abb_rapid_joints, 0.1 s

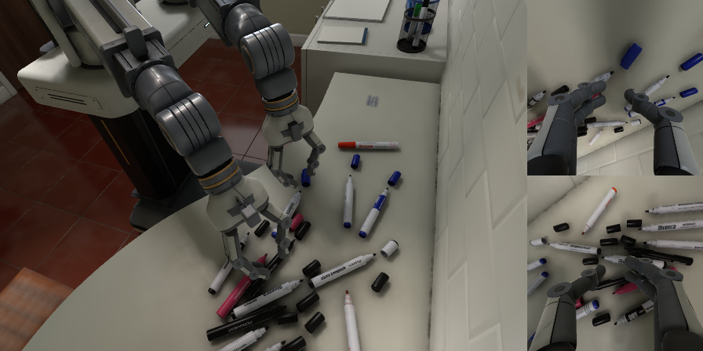R joints 33 81 31 5 -49 90, 546 -468 77, 49 -23 -84, -55 -83 -9, 26, tips 0 -22 146, 12 21 147, -12 21 147. L joints -45 86 183 -6 -72 -91, 537 -277 71, 24 -10 -97, 71 69 10, 25, tips 0 22 146, 12 -21 147, -12 -21 147. Torso joints 593. Camera 657 -664 536, -31 58 -75, 93 36 -10
T_ROB_R: MoveAbsJ [32.6,81.1,31.1,5.2,-48.6,90.0], vmax, fine, tool0;
T_ROB_R: g_MoveTo 26.2;
T_ROB_R: Set_thumb [0.0,-22.1,145.7];
T_ROB_R: Set_index [11.5,21.0,146.6];
T_ROB_R: Set_middle [-11.5,21.4,146.6];
T_ROB_L: MoveAbsJ [-44.6,85.8,182.8,-5.9,-71.9,-90.7], vmax, fine, tool0;
T_ROB_L: g_MoveTo 25.3;
T_ROB_L: Set_thumb [0.0,21.8,145.7];
T_ROB_L: Set_index [11.5,-20.7,146.6];
T_ROB_L: Set_middle [-11.5,-20.6,146.6];
Set_torso [593.1];

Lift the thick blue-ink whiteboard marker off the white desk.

T_ROB_R: MoveAbsJ [34.4,81.6,40.4,3.4,-49.9,105.5], vmax, fine, tool0;
T_ROB_R: g_MoveTo 25.9;
T_ROB_R: Set_thumb [0.0,-22.3,145.7];
T_ROB_R: Set_index [11.5,21.1,146.4];
T_ROB_R: Set_middle [-11.5,21.4,146.3];
T_ROB_L: MoveAbsJ [-45.6,85.8,212.6,-4.5,-76.0,-106.1], vmax, fine, tool0;
T_ROB_L: Set_thumb [0.0,21.7,145.8];
T_ROB_L: Set_index [11.5,-19.7,146.2];
T_ROB_L: Set_middle [-11.5,-20.2,146.8];
